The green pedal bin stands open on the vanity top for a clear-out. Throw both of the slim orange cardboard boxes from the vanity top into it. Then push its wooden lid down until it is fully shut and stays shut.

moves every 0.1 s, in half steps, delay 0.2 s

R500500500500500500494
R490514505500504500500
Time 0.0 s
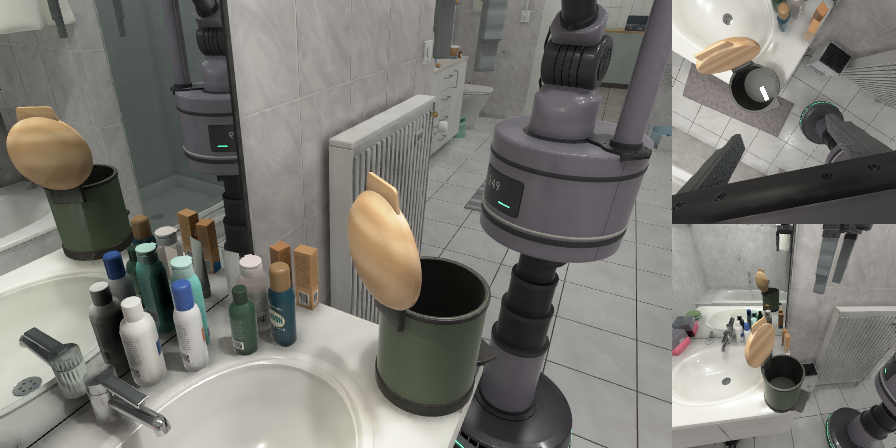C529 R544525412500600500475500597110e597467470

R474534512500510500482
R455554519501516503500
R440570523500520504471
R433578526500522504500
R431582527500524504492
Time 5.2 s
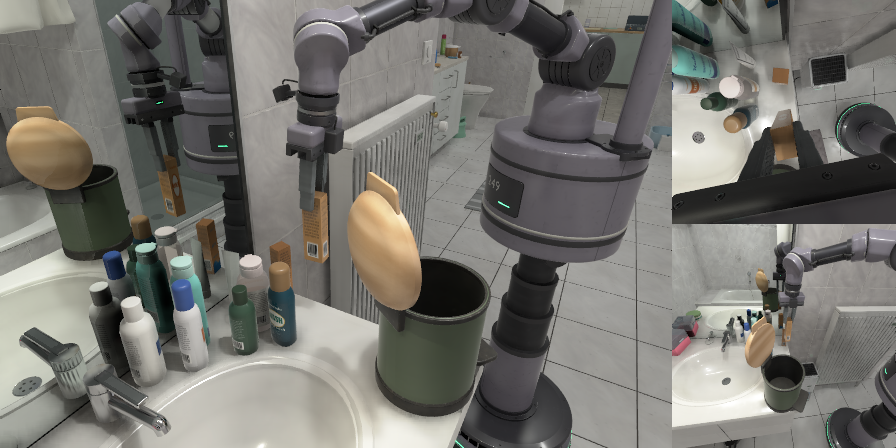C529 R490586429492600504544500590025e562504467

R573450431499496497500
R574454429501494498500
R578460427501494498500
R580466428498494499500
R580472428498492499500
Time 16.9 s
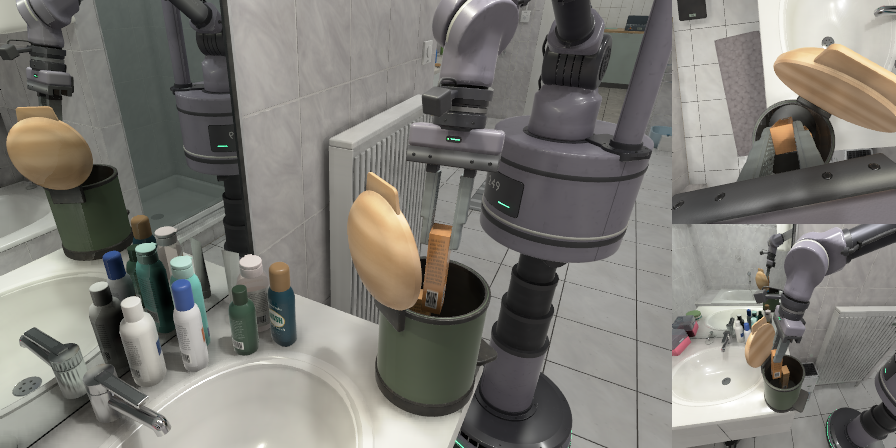C529 R535580378491597479408500539026e588487452

R500604500
R499602502
R499586502
R500566500499500502518
R500536500
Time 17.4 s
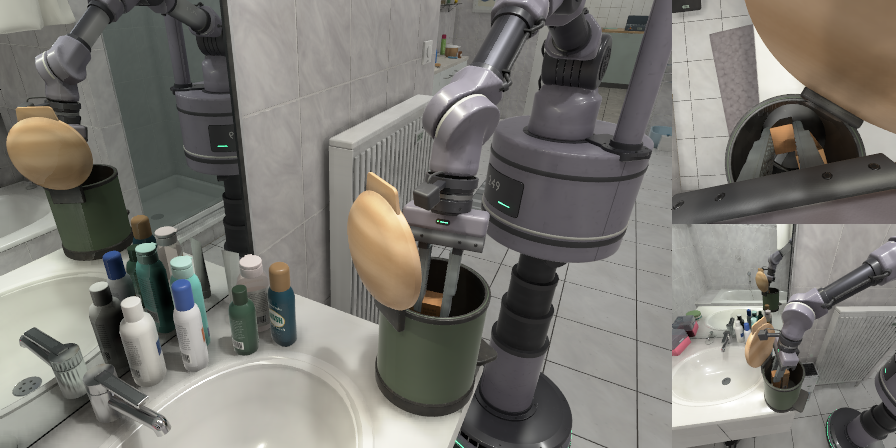C529 R535608378492597479407500538026e583499446

hold
hold
hold
hold
R500500500
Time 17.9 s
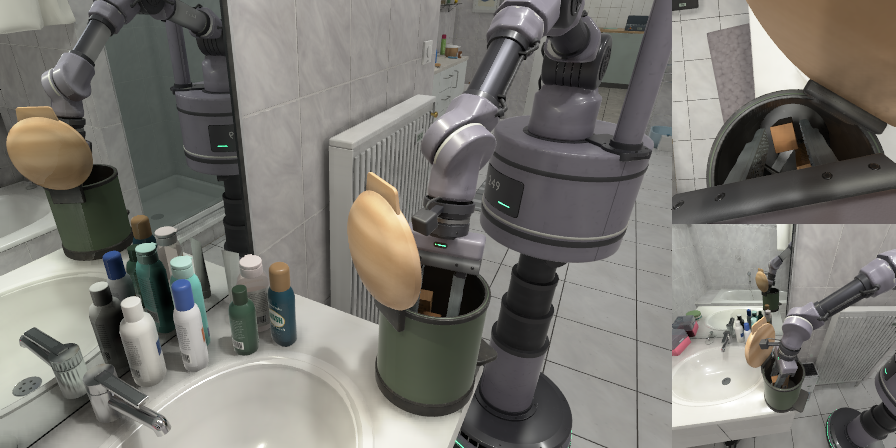C529 R535615378491597478407500538044e582504445

hold
hold
R500476500
R500450500
R501426503
R497410508498500499495
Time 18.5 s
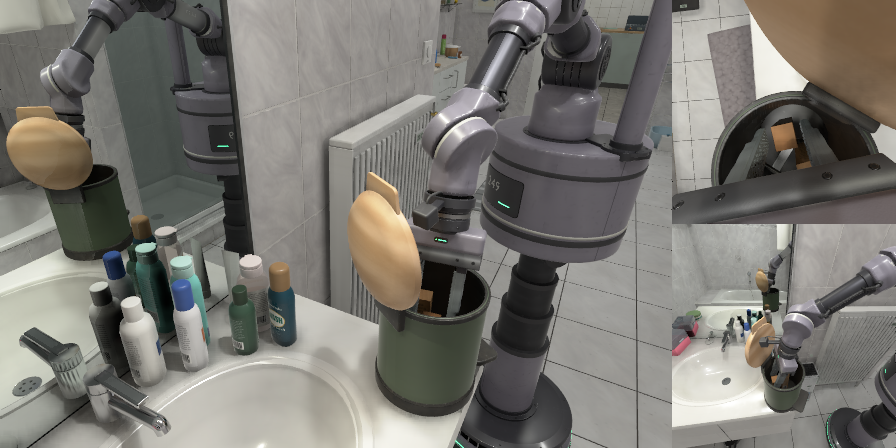C529 R535611378491597478407500538044e582502445

R489404521497498501500
R482408539494496501488
R478416553492494502500
R473422561490492501492
R466426561490492501500
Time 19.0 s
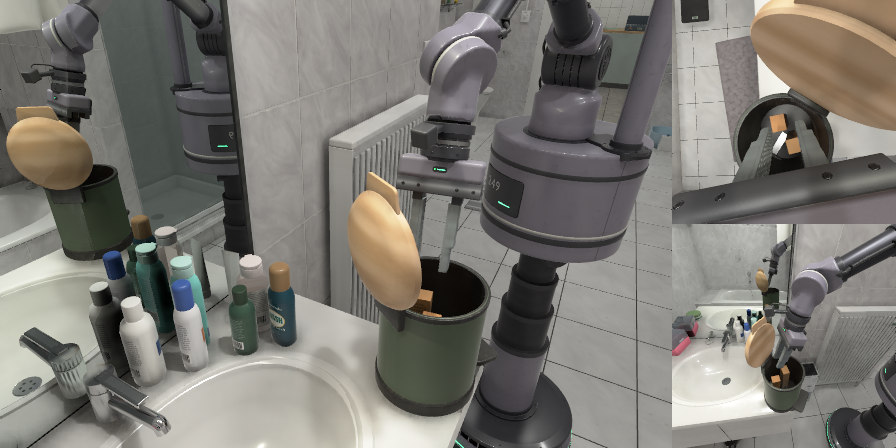C529 R532587384490596473407500536032e586487454

R457426556489492502491
R445428538487492501500
R432432518487492501494
R418442490489492502500
R413454468489492502492
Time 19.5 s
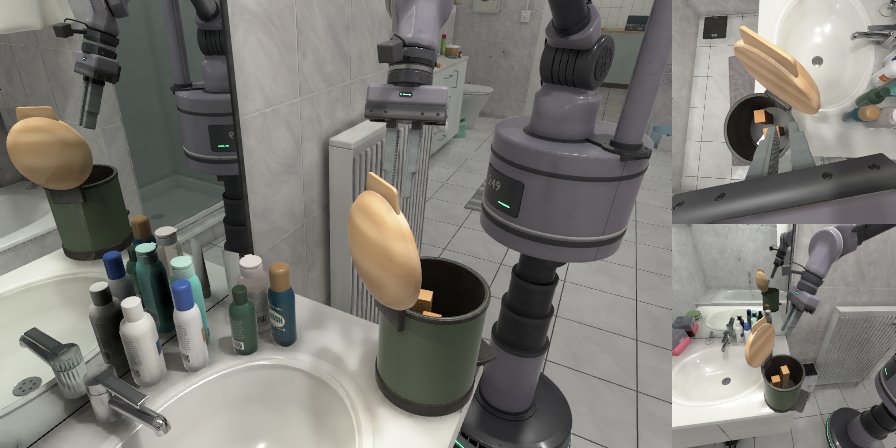C529 R522568397490592463404502529015e585475469

R419470445485490505500
R431484427480488506500
R458506414475486505500
R486526410474486507500
R502530423476488508500
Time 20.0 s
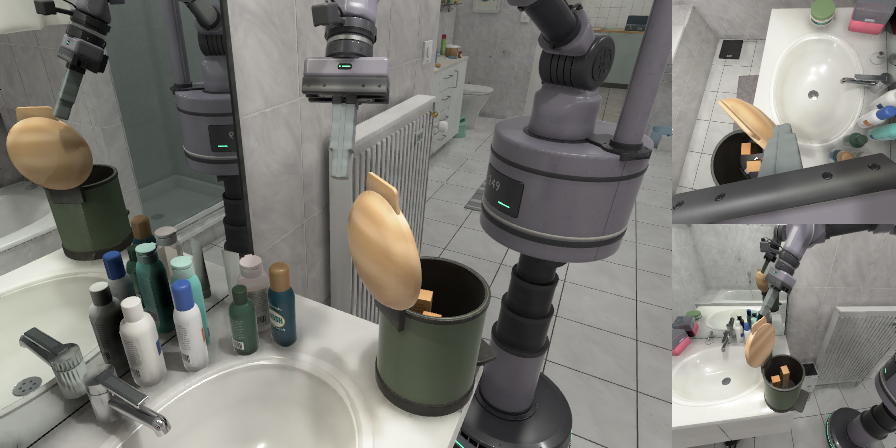C529 R500557385492586449402502518000e572490465

R506522442480492506500
R503512469
R500506488
hold
hold
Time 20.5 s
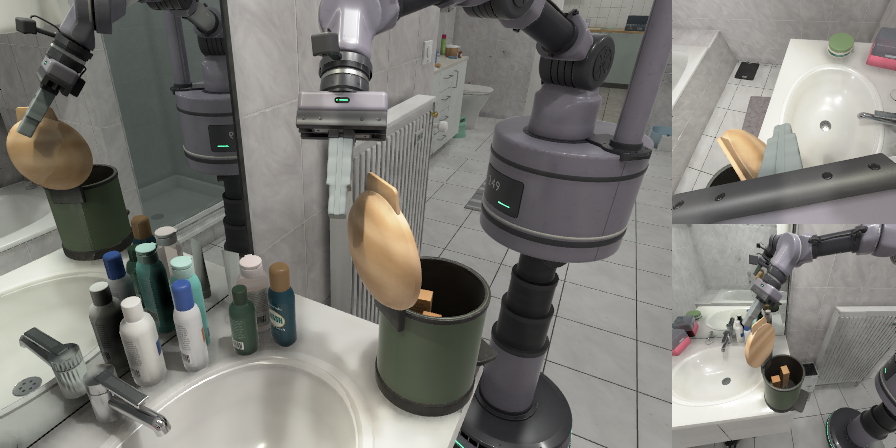C529 R500563370494577437401500510000e568501460

R521496509499498502500
R541492517
R556490527
R560492529
R561496527
